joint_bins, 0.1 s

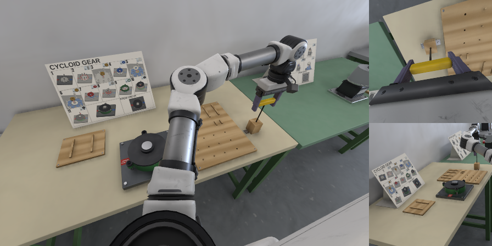R joints 20 106 91 69 73 95 91, 590 -506 142, -2 0 -100, 0 100 0, 84. Torso joints 606. Base. Camera 246 -28 536, 66 -24 -72, -34 -94 0

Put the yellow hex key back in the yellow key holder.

128 127 128 129 129 127 128 172 128 128 128 128
